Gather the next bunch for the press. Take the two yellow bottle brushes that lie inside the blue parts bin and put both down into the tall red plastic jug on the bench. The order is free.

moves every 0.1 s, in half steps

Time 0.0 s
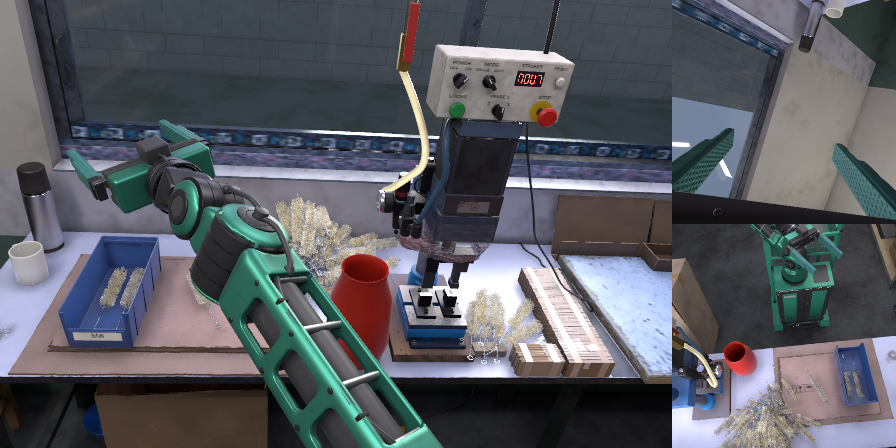C531 R424582436439507579423515439128e526601296

R500498497
R498502499501500496500
R493510502504500488500
R488522509506500479500
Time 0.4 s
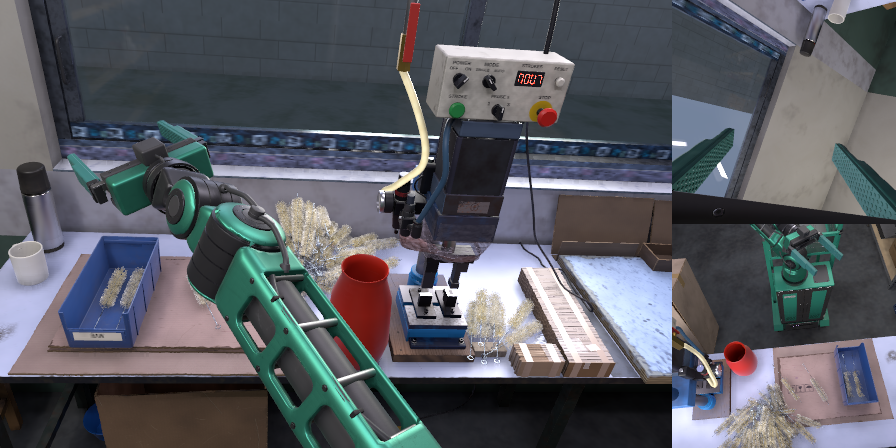C531 R423584437439509579424521439128e525600296

R483532515508498471460
R480538520510498465460
R480540520511498463460
R480540520510500462460
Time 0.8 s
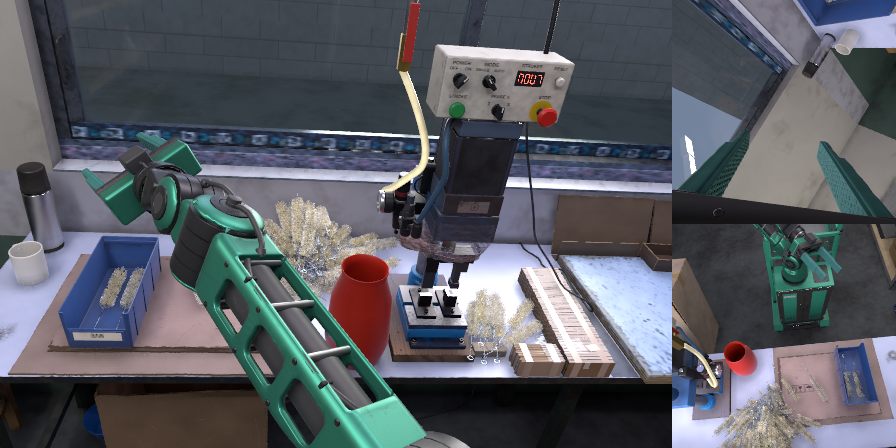C531 R419592441442519579432543440088e520594298

R481540521510500462460
R480540520511498460460
R481540521511498460460e452452541
R480540520510498462480e450452545
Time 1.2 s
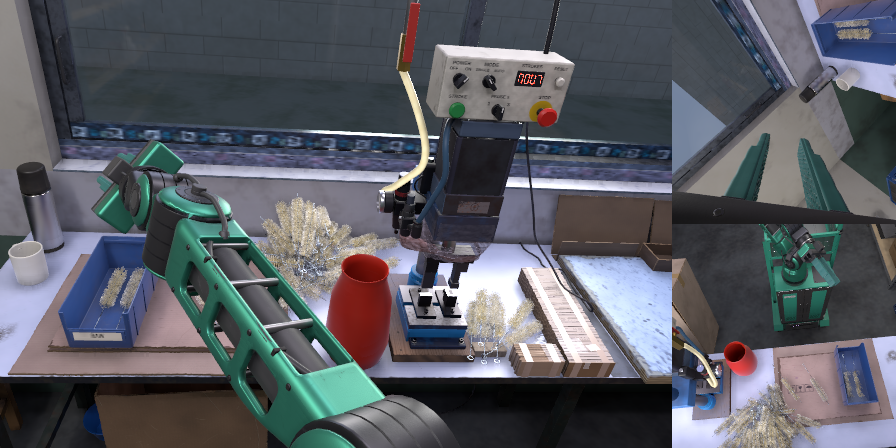C531 R415600446448528580448564444027e511586300

R478542521510498462500e444452545
R478542521510496462500
R481542521510496462500
R480544520510494462500
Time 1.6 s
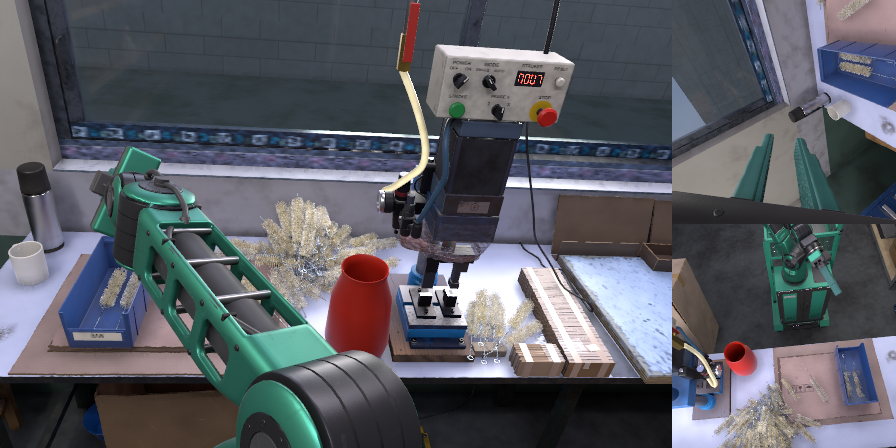C531 R411610451454536581469579447028e502580305

R478546521507494462500
R480548522505492461500
R478550521505492461500
R480550520504490462500
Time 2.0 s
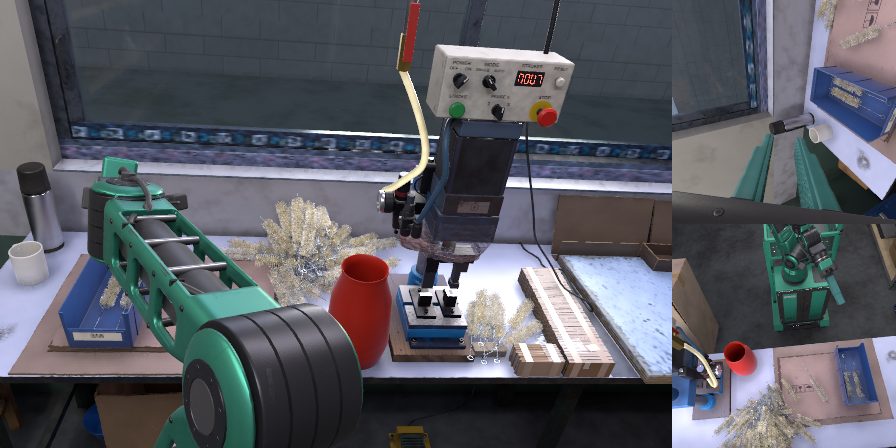C531 R407620456461545581496586450028e492573310

R477552520504490462500
R478550518504490462500
R477552520502488461500e419468561
R480552520500486462500
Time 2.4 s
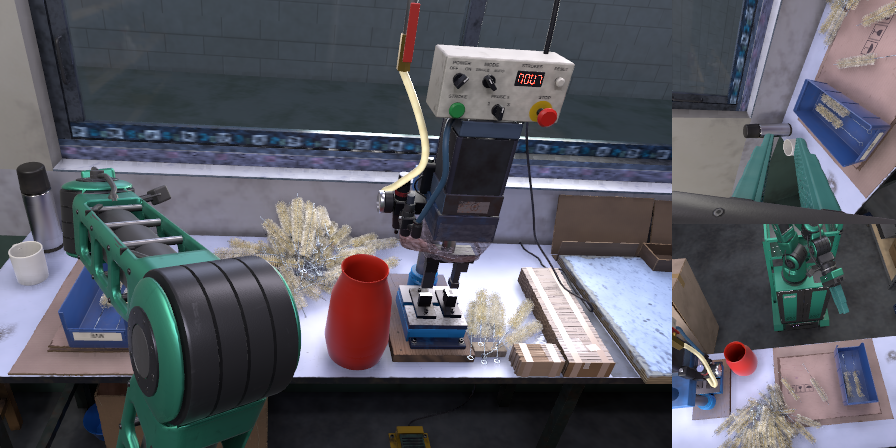C531 R403631461468553578523585452028e481568317

R478554521498486463500
R478554518500486464500
R477556520500484464500
R477558520500484464500
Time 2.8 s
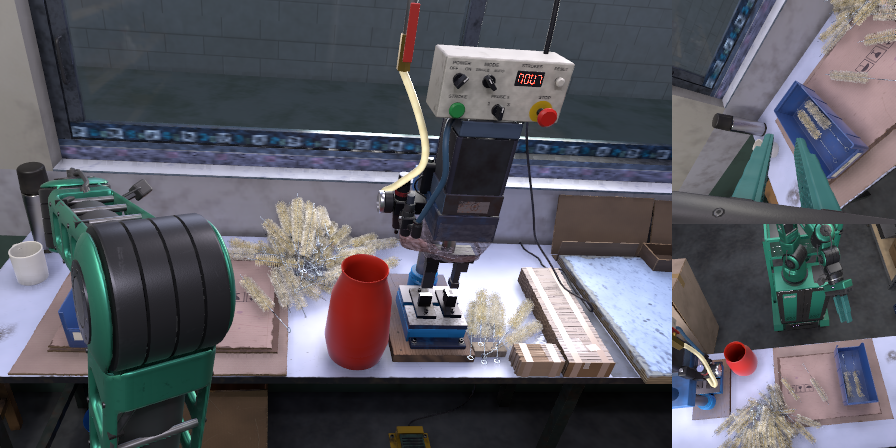C531 R398643466474561575549575456028e468564325

R477560520500484464500
R477560520497482465500
R478560521496480466500
R478562521496480466500
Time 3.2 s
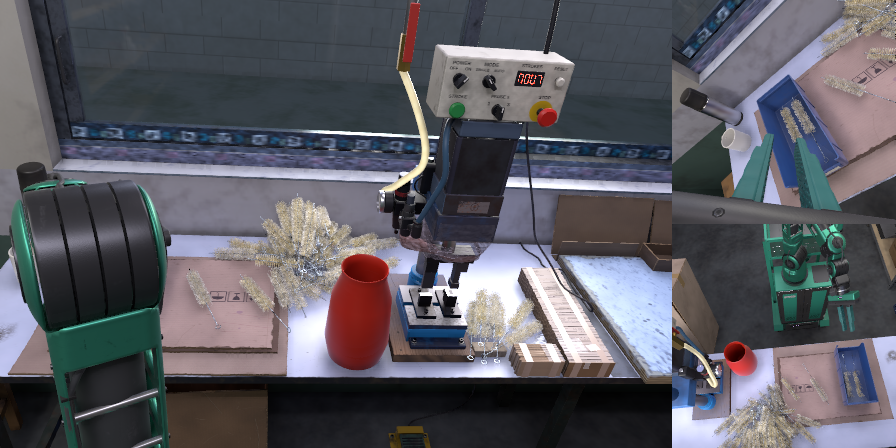C531 R394656471481568571572559463028e453563334

R477564520496478466500
R477562520495478468500
R476566521492478468500
R477566520492476468500
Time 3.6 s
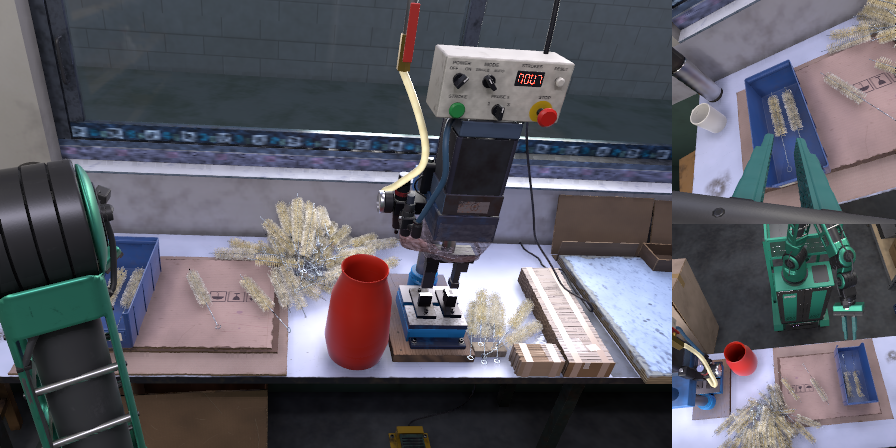C531 R389670476487575565588539473028e437564344

R477564520492476471500
R477566520492476471500e396532571
R477568520491476470500
R478564518492476471500
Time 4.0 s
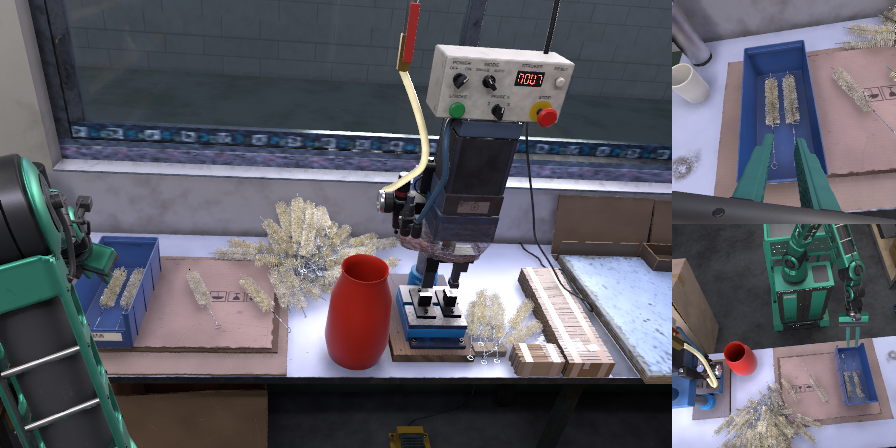C531 R384684481493581558598517488028e421568354

R481562521492476471500
R482552516493480477500
R486538512494486482500
R493520505499492489500
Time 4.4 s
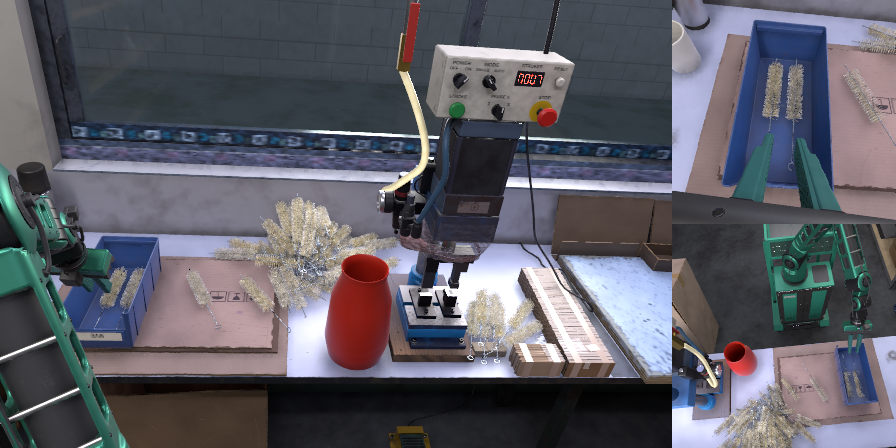C531 R381694485499585553600501500028e409574362

R496508502499496494500
hold
hold
hold
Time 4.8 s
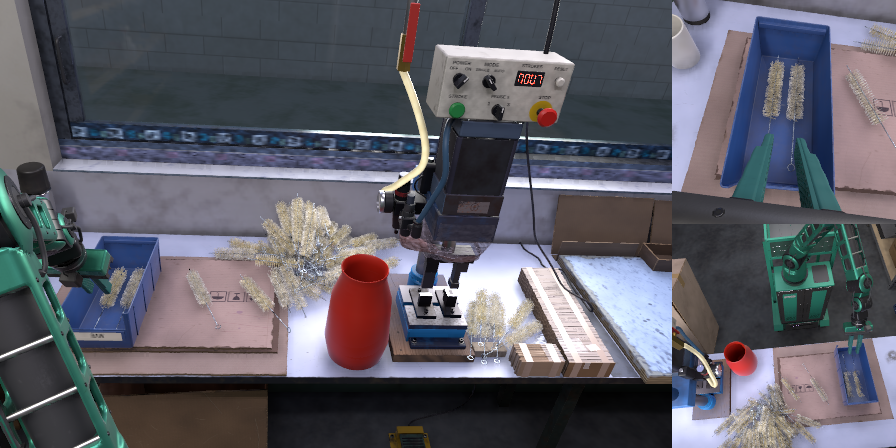C531 R381695485499585553600500501028e408575363

hold
R500496497
R499494494
hold
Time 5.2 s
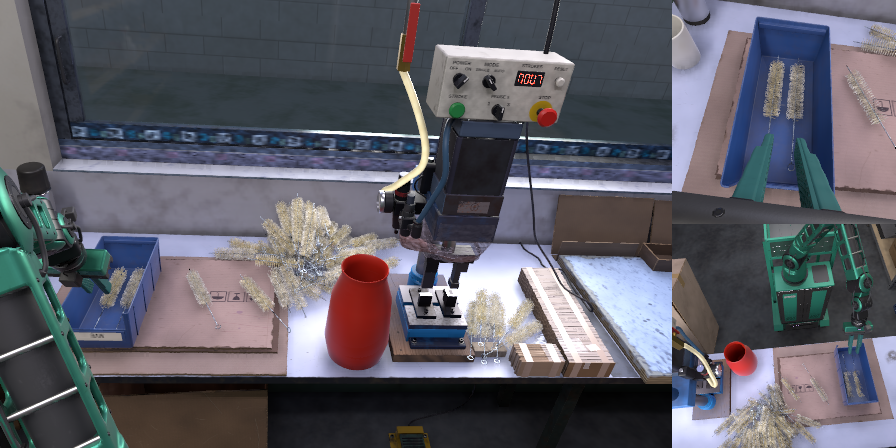C531 R381694484499585553600500501028e408575363

hold
hold
hold
R507512498
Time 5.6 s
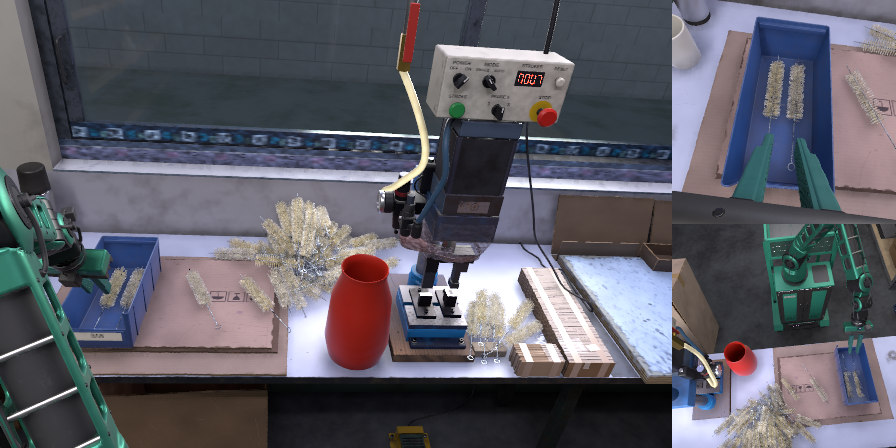C531 R381694484499585553600500501028e408575363

R514530498500498500500
R523554500500496500500
R527568501502494501500
R523582503
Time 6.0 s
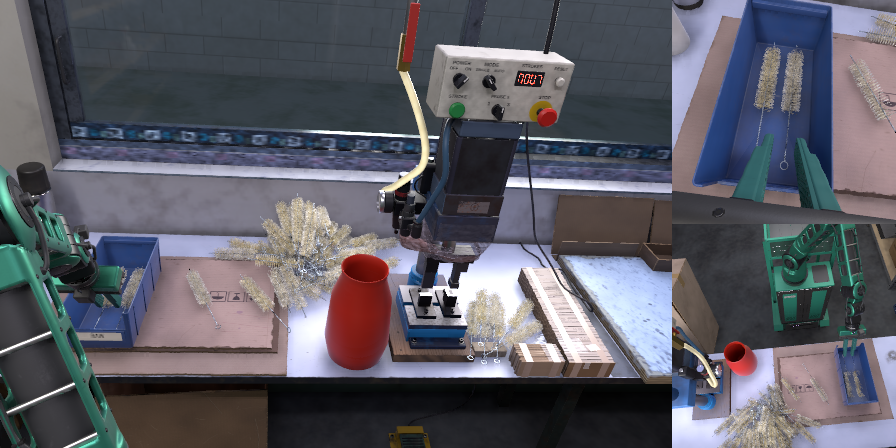C531 R386707485498585553600500504028e406577367

R513580505e448552566
R503568505500498500500
R502554504
R502536504
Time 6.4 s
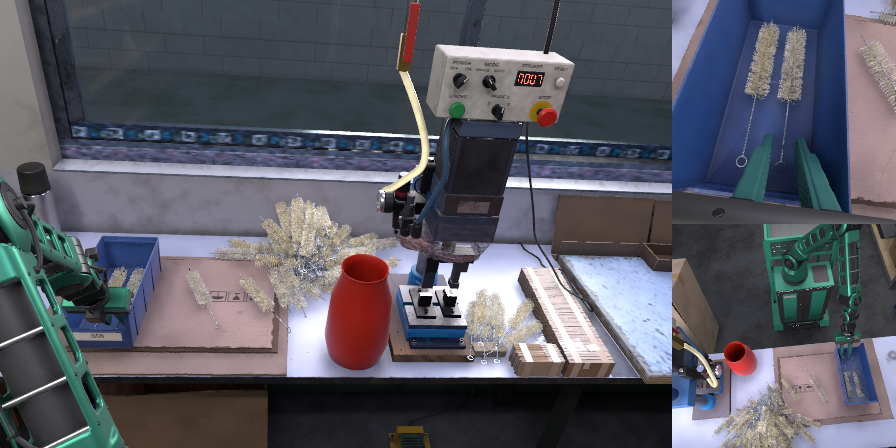C531 R387721487497585553600500505028e399584375

R499526502
R498516499
hold
hold
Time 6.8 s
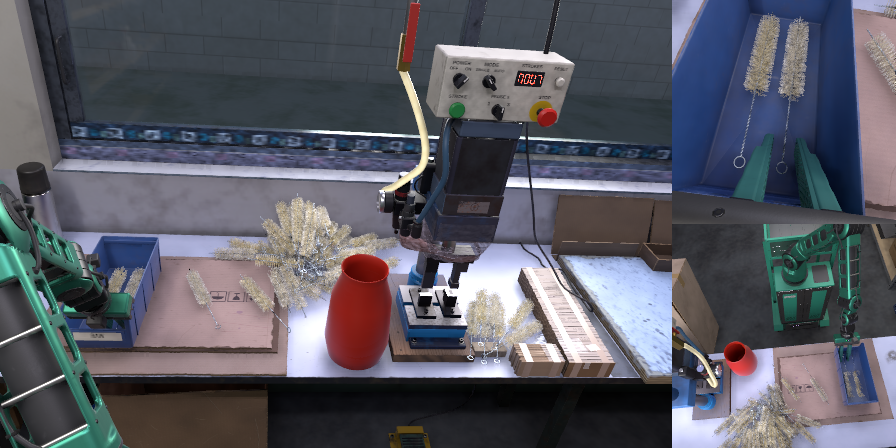C531 R387724487497585553600500505028e397586377

R500496497500500500472
hold
hold
hold
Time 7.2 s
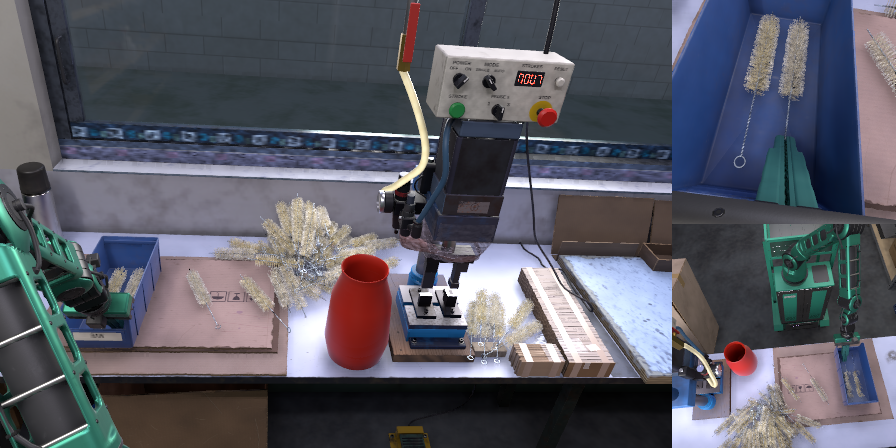C531 R387724487497585553600500505001e397586377

hold
hold
R501474493
R501448488
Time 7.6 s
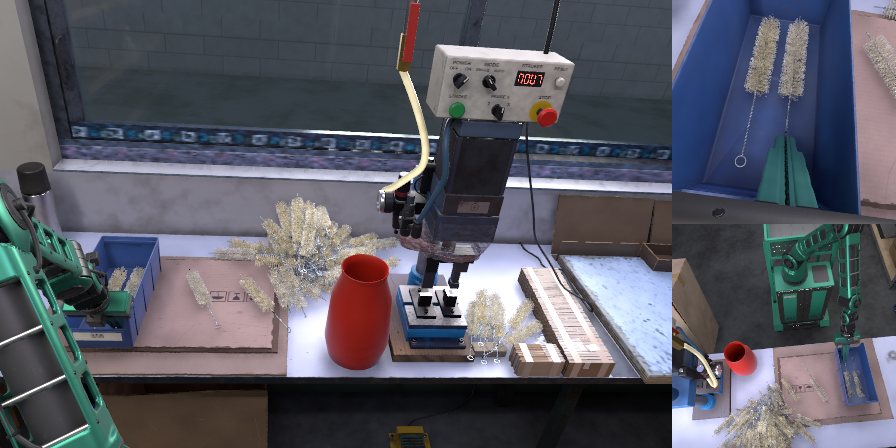C531 R387721486497585553600500505001e398585377

R502418481497500500500
R500404477496500499500
R501388483
R499388489503500500500
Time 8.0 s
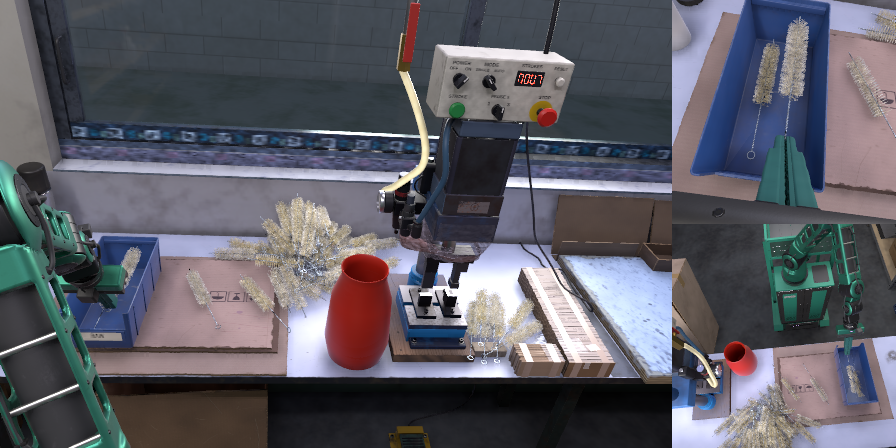C531 R387701483497586551600500505001e408576366

R500412497
R500434497503500500500e502498494
R502466501
R500484497
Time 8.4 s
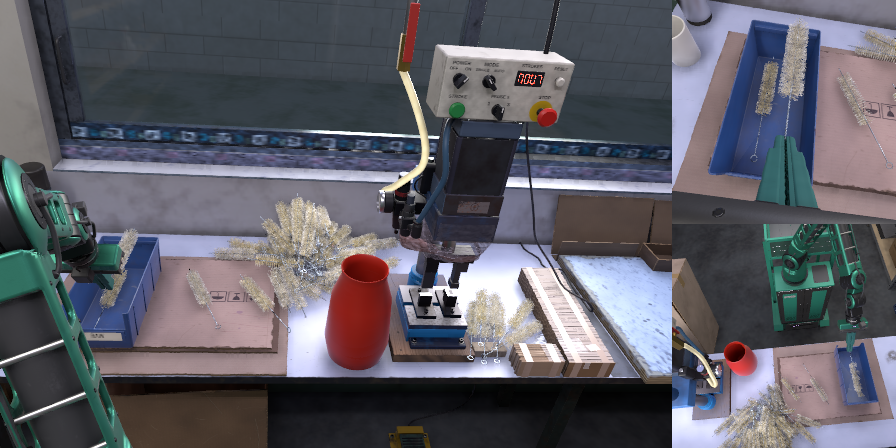C531 R387690483497585553600500505001e414572360

hold
hold
R512480497502496494500
R529458495503490487500
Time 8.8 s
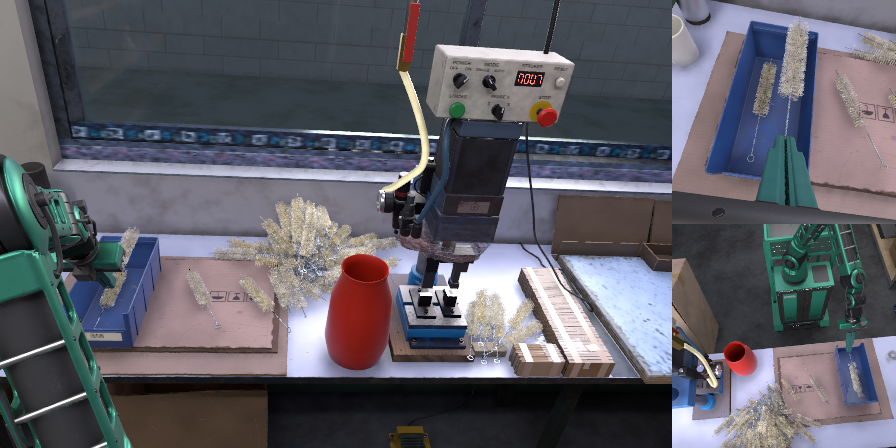C531 R389688483498585553600497507001e415572359

R548430494504484482500
R562414495504480475500
R572404496504476472500
R571406494502476471500
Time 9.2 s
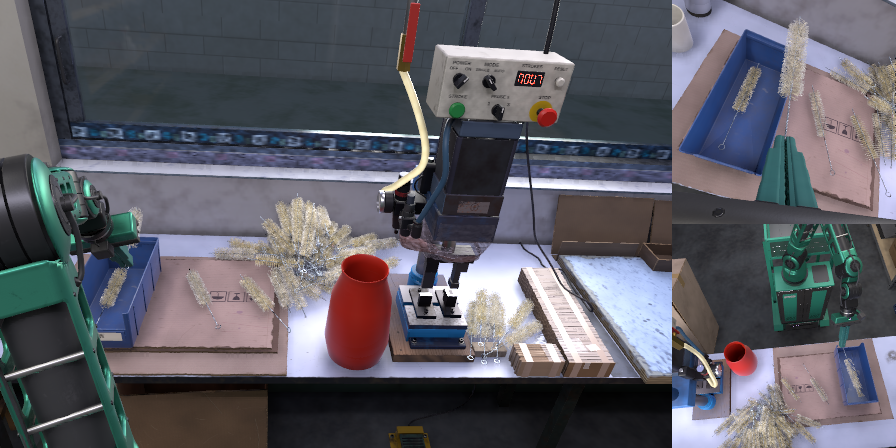C531 R402671482504583555596481522001e425567352

R578404495503476470500
R578406495502474468500
R583408494500474467500
R585412493499476466500
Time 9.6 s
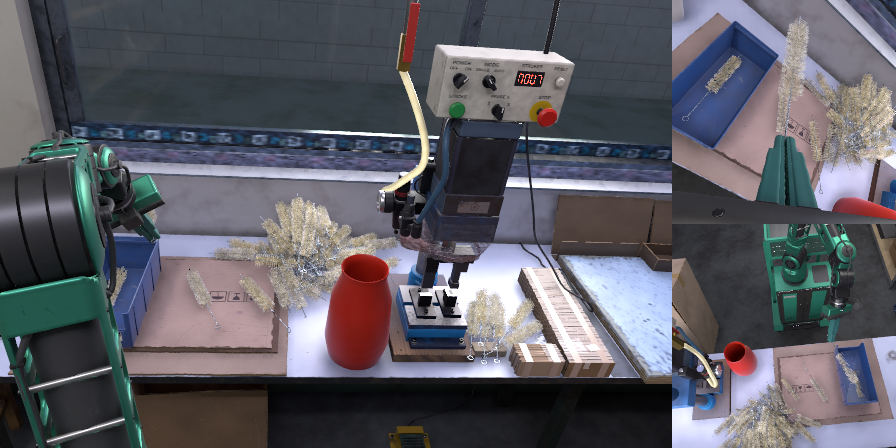C531 R418653482512581557584461539001e436564345

R586416491499476466500
R587422492496476466500
R586430494496478466500
R589432494494478465500
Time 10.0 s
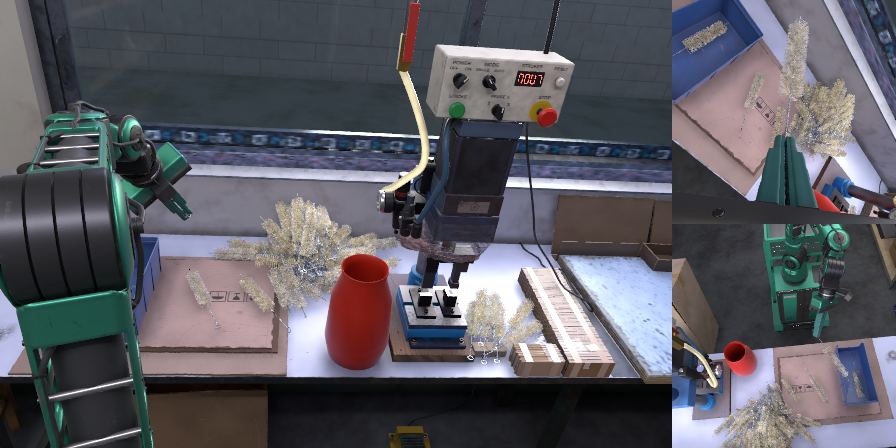C531 R436638481521579557565445553001e445563341

R590434492494478465500
R591438490493478467500
R591442490493478467500
R593444492492478465500
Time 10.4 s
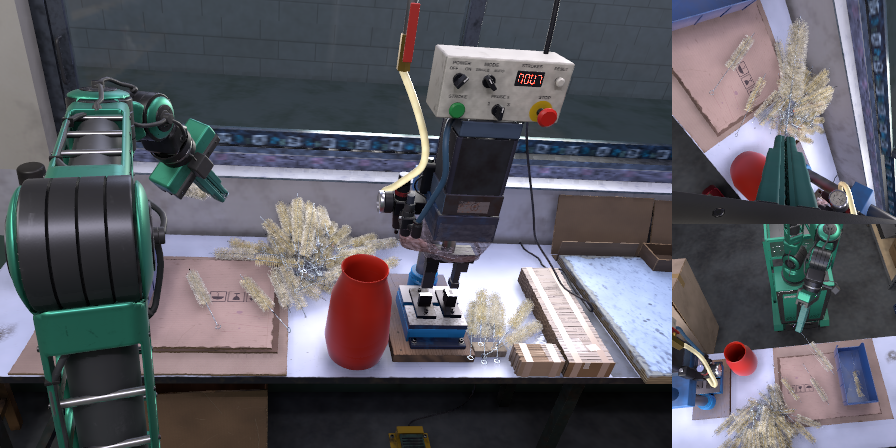C531 R455626479529577557541436565001e450563338

R597448492490478464500
R599452491489478466500
R603456489488480467500
R603458489488480467500
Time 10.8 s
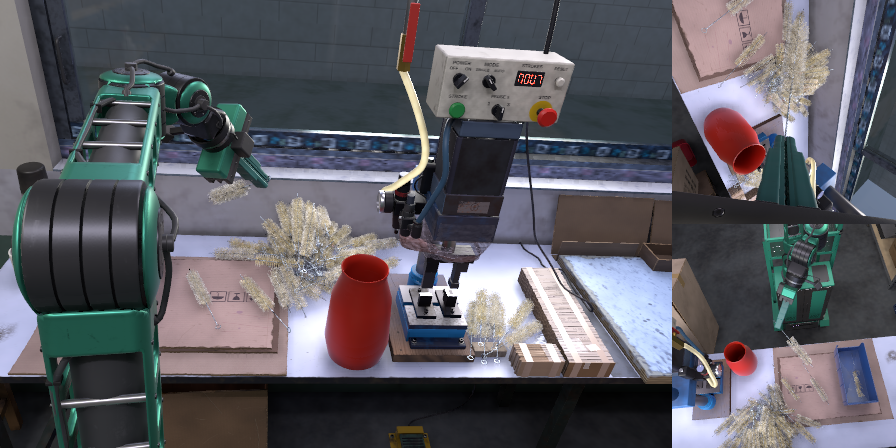C531 R476617478538574555514436576001e453563337

R604462490485480468500
R605466489485482468500
R605472489483482469500
R601476488485484470500
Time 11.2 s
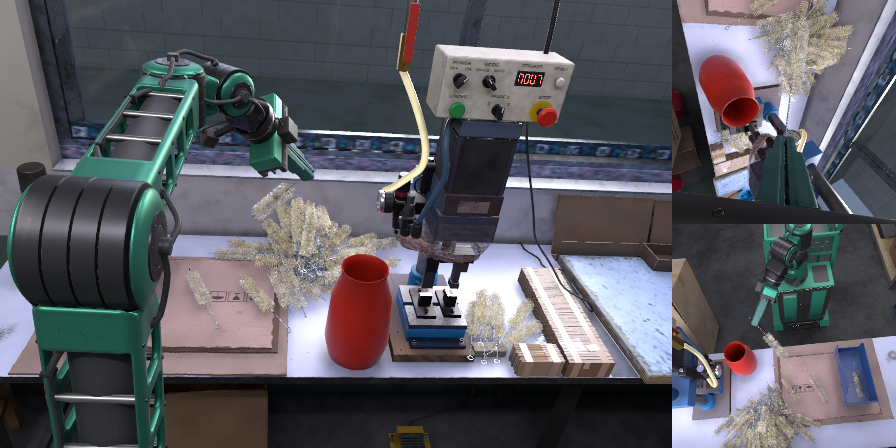C531 R499611477546571552490445583001e452563338

R583480491487486475500
R555486492491490483500
R529490492
R508494493500498497500
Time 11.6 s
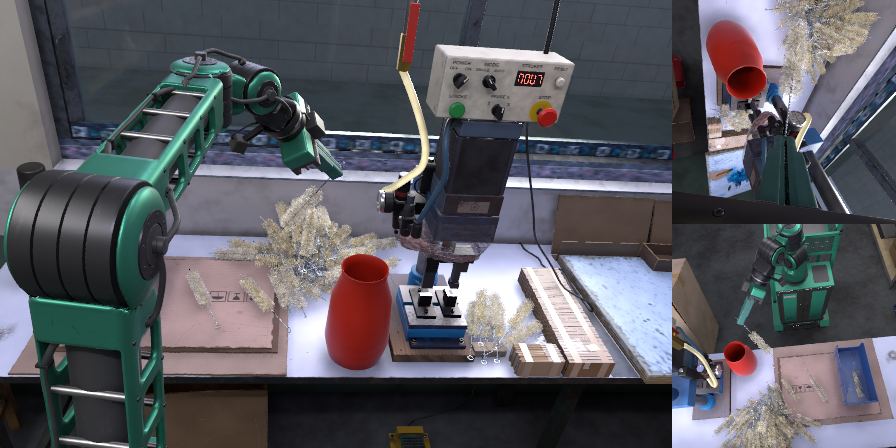C531 R509609476551570551480452585001e451563340

R498496496
hold
R501496496501500498500
R519492495498498493500
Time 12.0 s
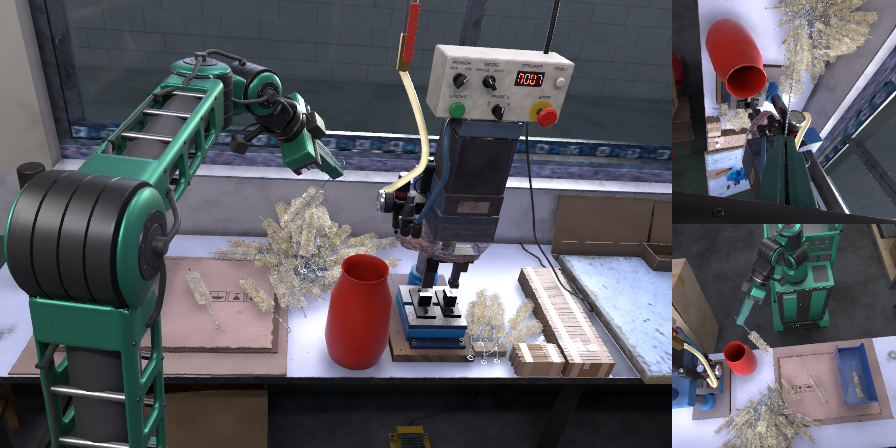C531 R510609476551569551479452585001e451563340

R541488496493494489500
R567482499490490484500e449506559
R588478498486488479500
R597476500485486473500
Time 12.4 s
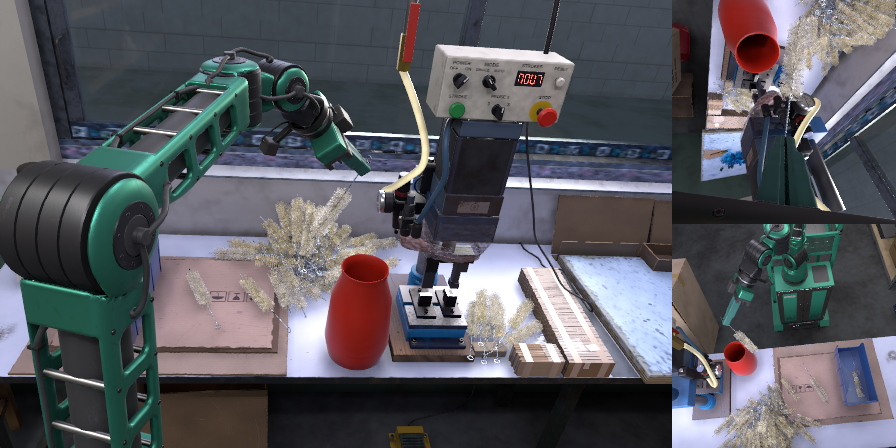C531 R525606477556567548468464587001e447564345

R604484500484484472500
R586514507485484473500
R561550513486484476500
R520582516489486481500
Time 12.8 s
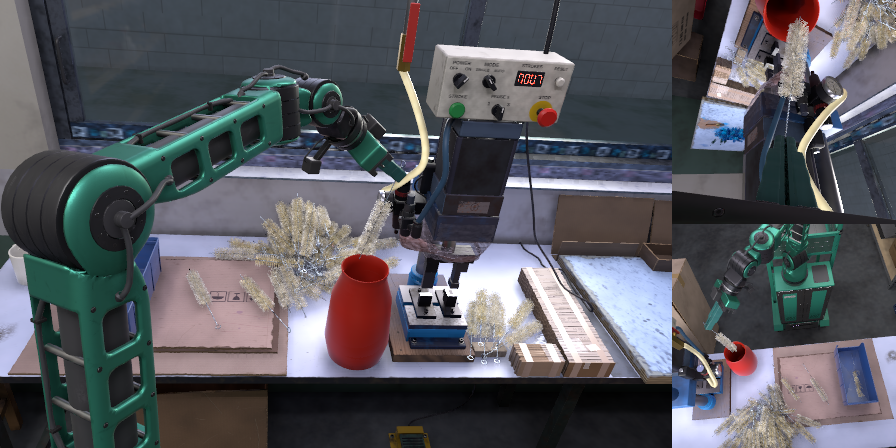C531 R541612479562563547453481586001e442565355

R493596515491488485500
R476602517493490489500
R475602516495492491500
R476604514493492492500
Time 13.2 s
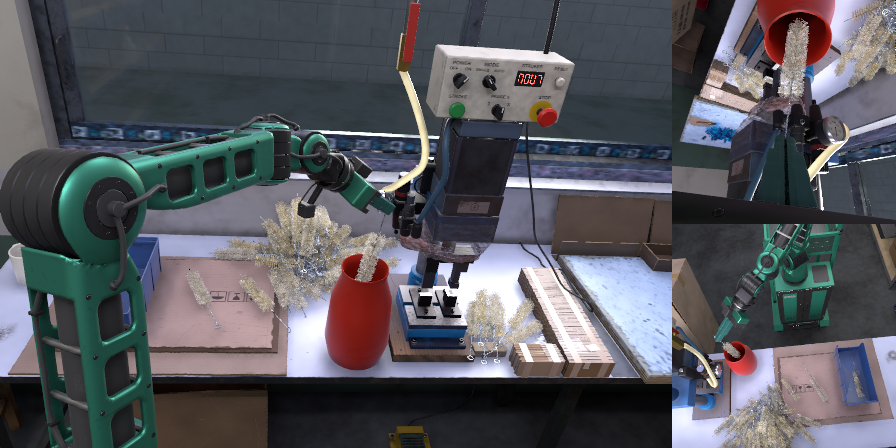C531 R537633484563560548447489584001e438567361

R479602514493492492500
R483602515495492493500
R486604512495492493500e459542595
R488602509494494495500
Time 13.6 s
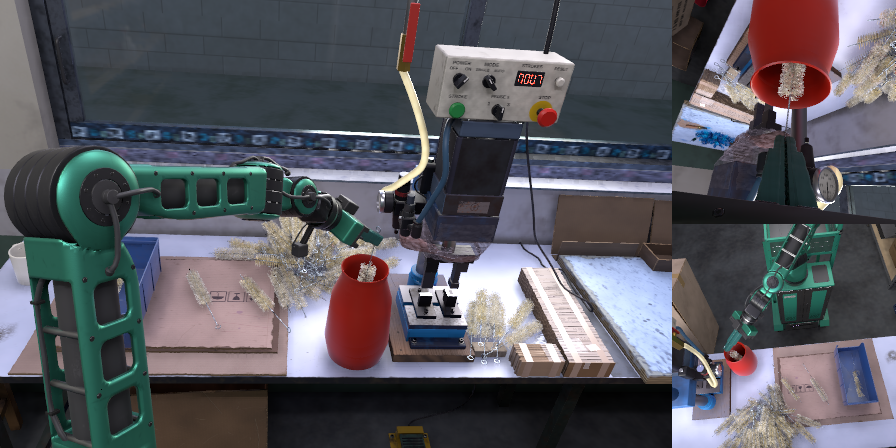C531 R534655487564560549442496581001e433571371

R489594507494494495500
R495572503495496496500
R496556502497496498500
R497538500
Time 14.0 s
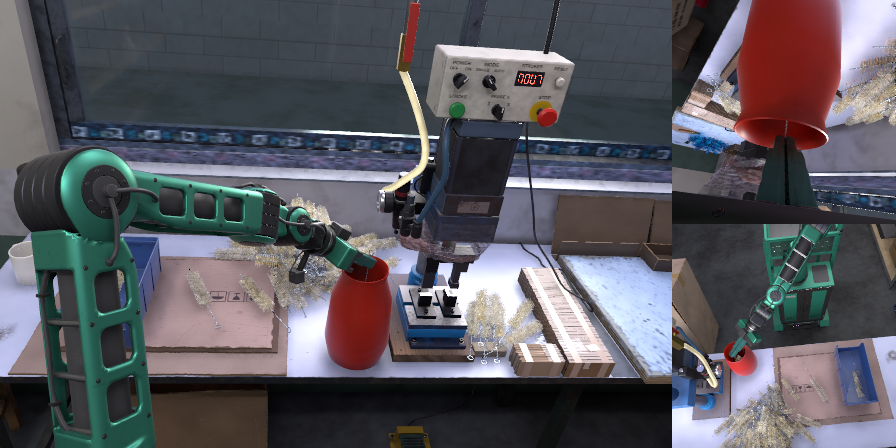C531 R533670488564560549439500579001e429577382

R500530497
R500516497
hold
hold
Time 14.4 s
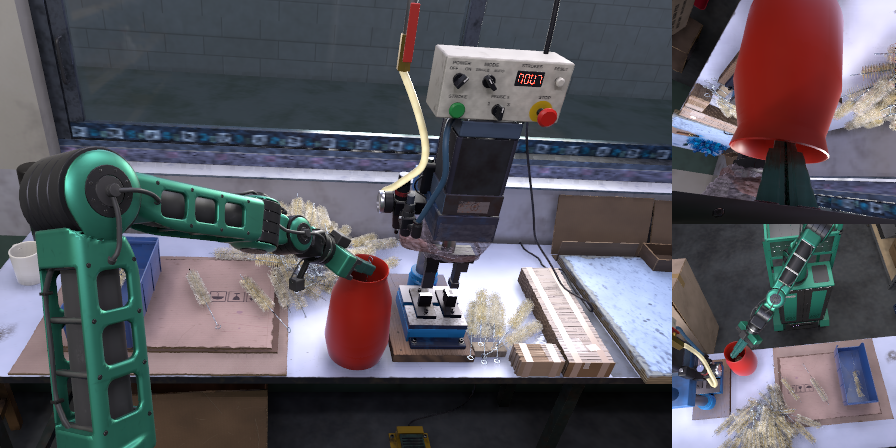C531 R533674488564560549439500579001e429578385

hold
hold
R500496497500500500517
hold
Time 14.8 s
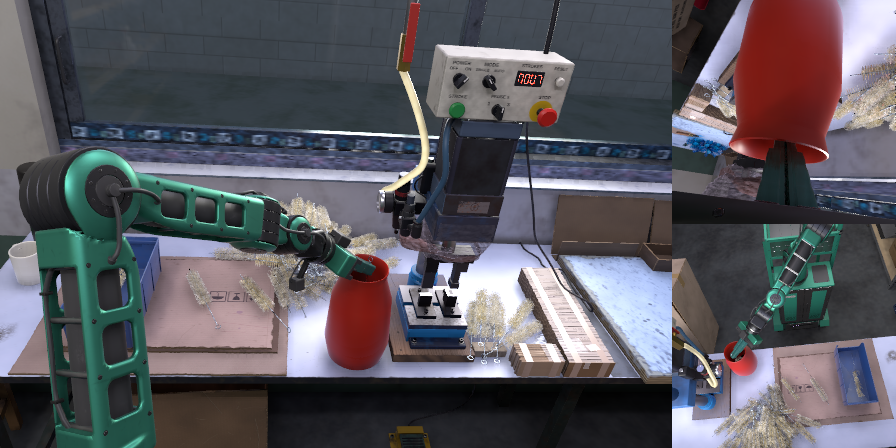C531 R533674488564560549439500579001e429578385

hold
hold
R498492496
R489478489
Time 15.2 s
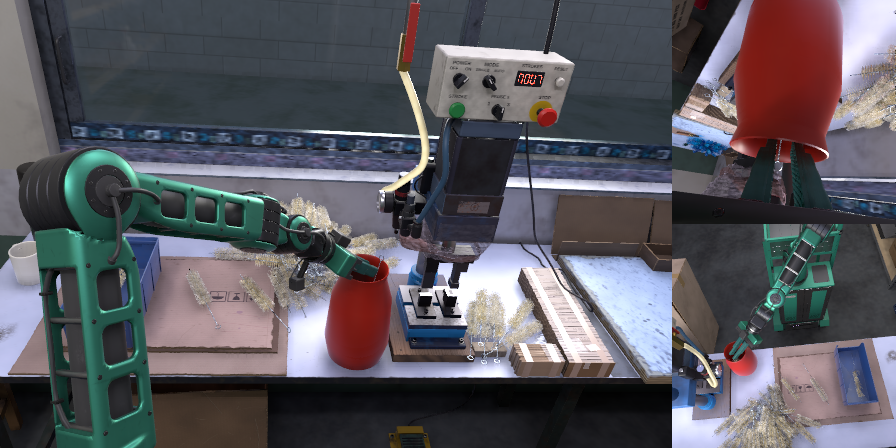C531 R533673488564560549439500579018e429578384

R475460480
R458436469502500501500
R445430467503504505500
R428444472510508516500
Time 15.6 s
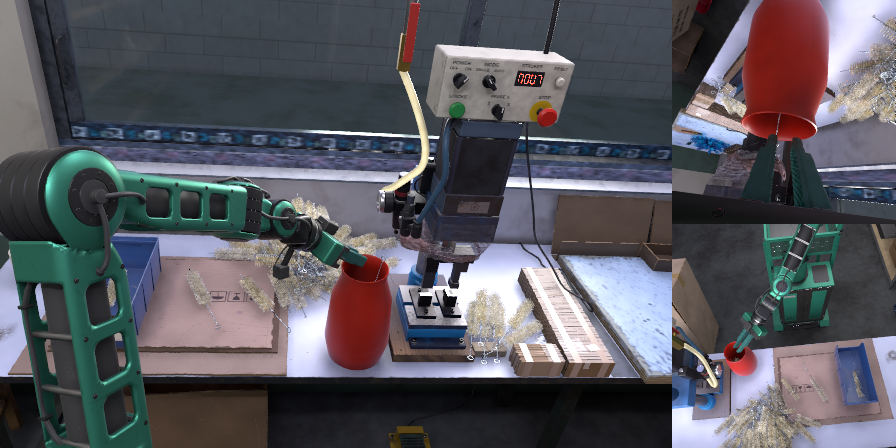C531 R524662483562561549440496580018e430571370

R417474486517514524510
R415492492519518528500
R418500497521518529500
R423504498521518529500
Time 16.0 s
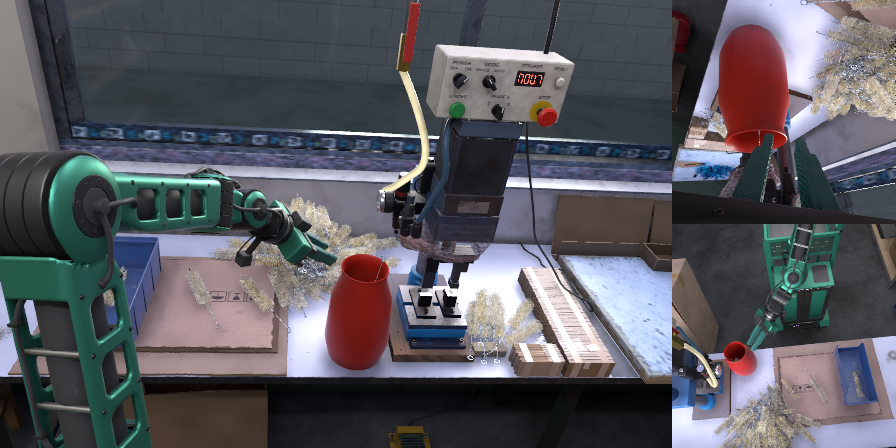C531 R507661482556565551453474584028e433567359

R421504497521518529500
R417504499521516529500
R420502498521518529500
R419504500519518530500
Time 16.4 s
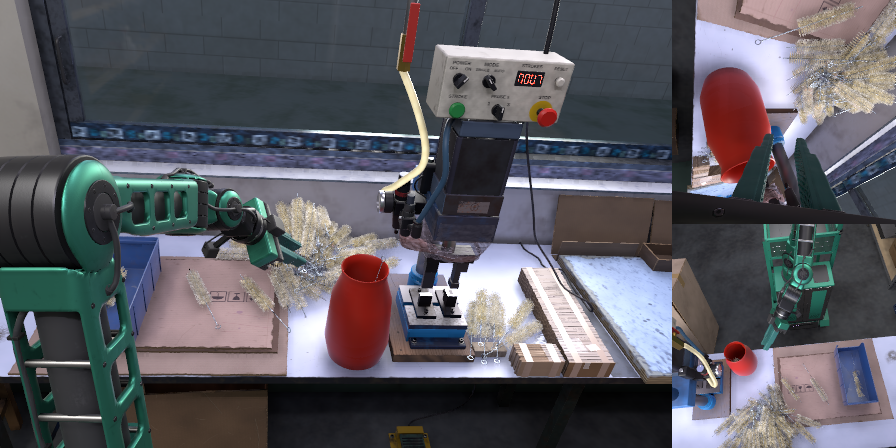C531 R491663482549568554471454584028e436566353

R416508497518518532500
R417508496518520532500
R417508499517520531500
R414510499517520531500
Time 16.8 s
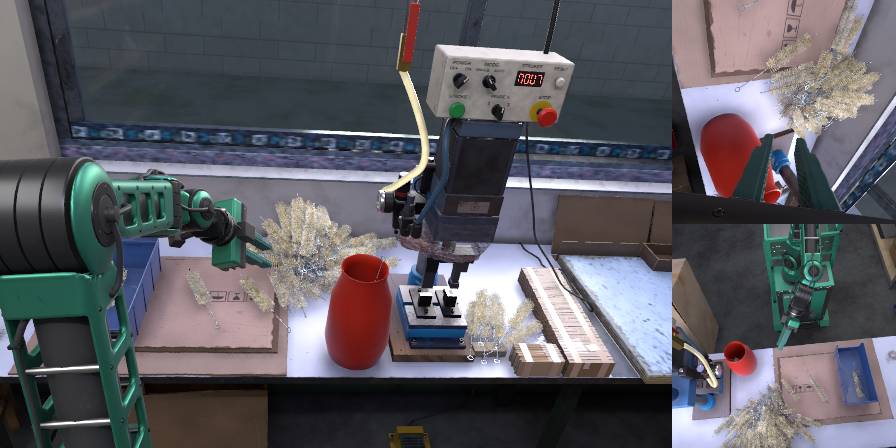C531 R473665483541571557495439579028e437565350

R418510497514520531500e459510524
R418512497514520531500
R416512497512520533500
R418514497511520531500
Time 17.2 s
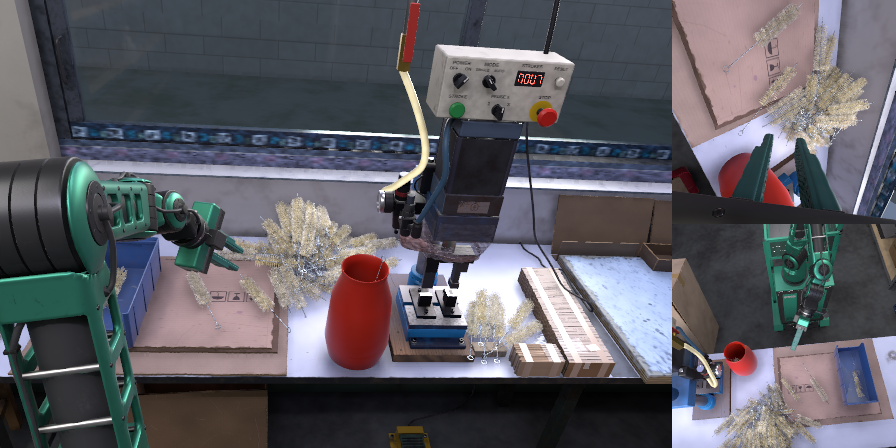C531 R457668483533574558521434572028e435565349

R417516496510520533500
R414518496510522533500
R417518496508522532500
R414518496507522531500
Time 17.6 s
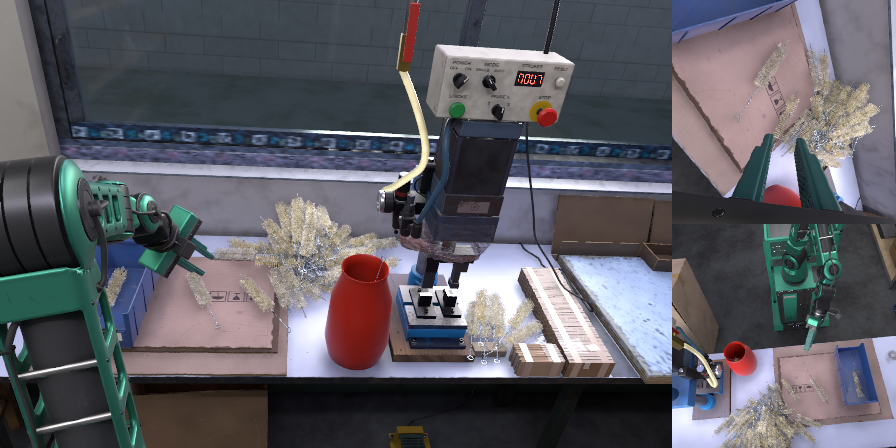C531 R440673483525577559546437562028e432565350

R417518496505524532500
R413522498507524533500
R416522497505524532500
R414524496504524531500
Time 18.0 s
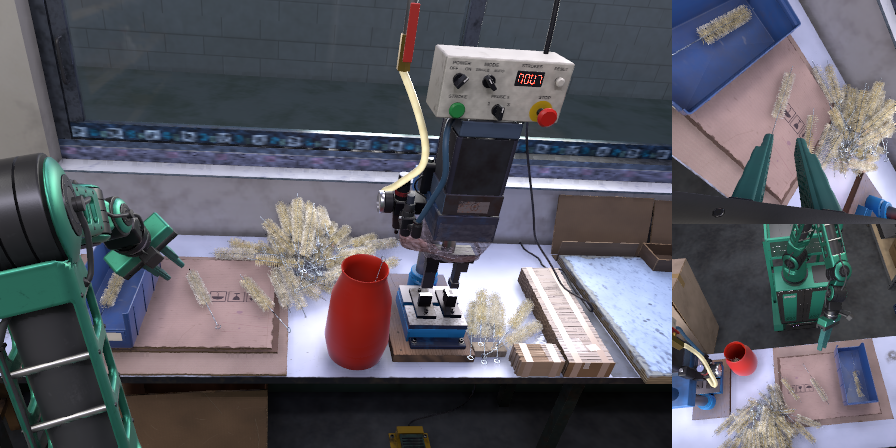C531 R422678483518579558569448550028e427567352

R415524495504524531500e442522538
R414528496501526531500e439524539
R414526496501526531500
R414530496499526530500
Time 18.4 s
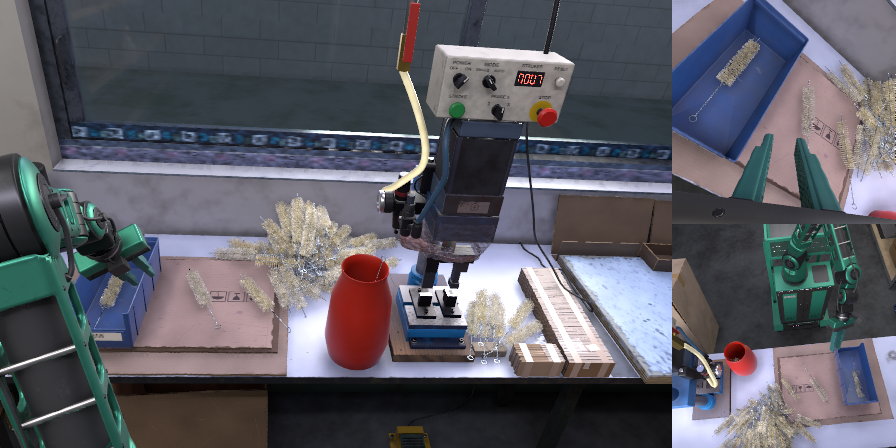C531 R404684483511582556587464534028e420569355

R412530495498526532500
R416530497498524532500
R416528497499524530500
R416528497499526530500
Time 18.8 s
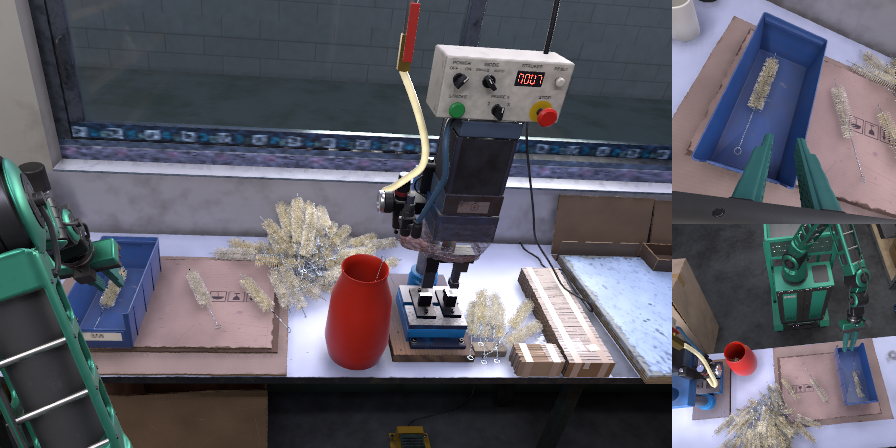C531 R387690483504584554597485517028e413572360

R420528495498524529500
R440522496500518523500
R457514497500512516500
R477504497500506510500
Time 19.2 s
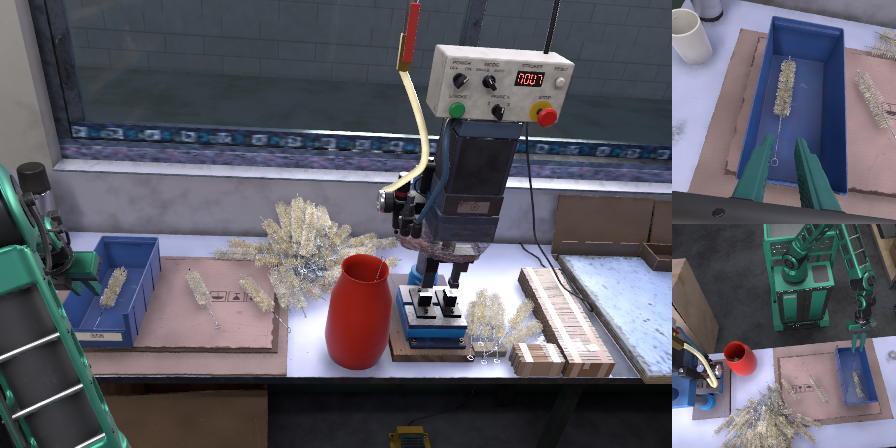C531 R375695483498584554600499505028e409575363

R490500497499502504500
hold
hold
R502514501
